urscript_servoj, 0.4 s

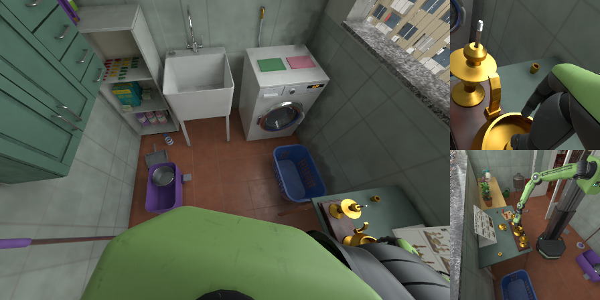R joints -50 63 63 12 96, 180 -628 224, 6 15 -99, 82 -57 -4, 15, tips 15 26 124, 15 68 125, 6 44 75, -10 40 66. Torso joints 926. Base. Camera 113 11 963, 47 9 -88, 18 -98 0
servoj([-0.8649, 1.0986, 1.1056, 0.2118, 1.6730])
rq_move(215)
set_thumb([0.015, 0.026, 0.124])
set_index([0.015, 0.068, 0.125])
set_middle([0.006, 0.044, 0.075])
set_ring([-0.010, 0.040, 0.066])
set_torso([0.926])
set_base([0.000, 0.000, 0.0000])

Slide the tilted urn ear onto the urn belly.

servoj([-0.6891, 0.9892, 0.9103, 0.2266, 1.7799])
rq_move(216)
